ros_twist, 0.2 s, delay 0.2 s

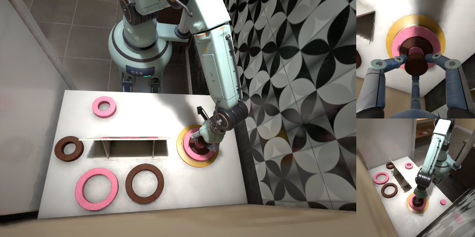R 456 269 96, 0 -1 -100, 0 100 -1, 44, tips 0 -28 146, 27 16 146, -26 15 146. Base. Camera 663 33 792, -39 17 -91, 5 98 17

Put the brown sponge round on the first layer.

twist: {linear: {x: -0.001, y: 0.002, z: -0.025}, angular: {x: 0.00, y: 0.00, z: 0.00}}
gripper: {position: 0.029}
thumb: {thumb_x: 0.000, thumb_y: 0.000, thumb_z: 0.000}
index: {index_x: 0.000, index_y: 0.000, index_z: 0.000}
middle: {middle_x: 0.000, middle_y: 0.000, middle_z: 0.000}
cmd_vel: {linear: {x: 0.000, y: 0.000}, angular: {z: 0.00}}
